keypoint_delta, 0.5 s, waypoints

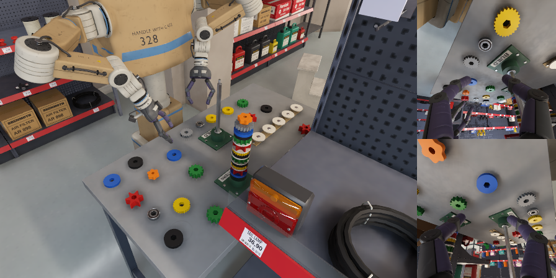R -140 627 782, 49 87 5, -10 0 100, 75, tips 0 -46 146, 0 46 147. L -34 624 993, -3 87 -50, 100 -1 -8, 55, tips 0 36 146, 0 -36 146. Base. Camera 754, 0 65 76, 100 -1 0

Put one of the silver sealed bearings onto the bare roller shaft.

R498507500503499497500499506t500500501i500500500 L497509501508499501499498495t500500500i500500500
